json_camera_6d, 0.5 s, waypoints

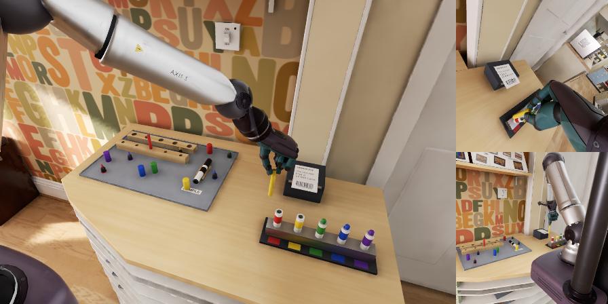R 119 44 668, 0 80 60, 99 -9 13, 1, tips 16 34 124, 16 55 126, 7 45 63, -10 43 56, -22 42 51. Base. Camera 643, 0 -80 -59
{"arm": {"position": [0.119, 0.044, 0.668], "rotation": [-0.164, -0.588, 0.792, 0.987, -0.094, 0.134], "gripper": 0.001, "thumb": [0.016, 0.034, 0.124], "index": [0.016, 0.055, 0.126], "middle": [0.007, 0.045, 0.063], "ring": [-0.010, 0.043, 0.056], "little": [-0.022, 0.042, 0.051]}, "base": [0.000, 0.000, 0.000]}

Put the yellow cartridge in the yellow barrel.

{"arm": {"position": [0.192, 0.079, 0.631], "rotation": [-0.002, -0.595, 0.804, 1.000, 0.000, 0.002], "gripper": 0.001, "thumb": [0.018, 0.046, 0.121], "index": [0.019, 0.042, 0.122], "middle": [0.007, 0.044, 0.063], "ring": [-0.010, 0.041, 0.056], "little": [-0.021, 0.041, 0.052]}, "base": [0.000, -0.001, 0.000]}
